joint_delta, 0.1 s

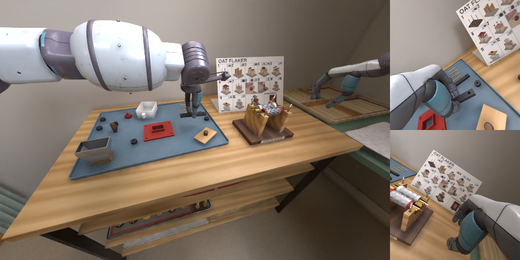R joints 138 89 -87 100 90 -61 7, 704 -590 167, 11 5 -99, 99 11 11, 45, tips 22 25 153, 29 90 155, 6 91 154. L joints 142 24 -100 105 65 -82 91, 772 -55 101, 2 0 -100, -99 -11 -2, 13, tips 21 -41 153, 30 -73 155, 6 -75 154. Torso joints 282. Camera 262 -9 403, 78 -8 -62, -11 -99 0

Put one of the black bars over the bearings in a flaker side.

R502500502500501497500499t500499500 L517491516486524518447487t501485496i500510497m500503499 T497
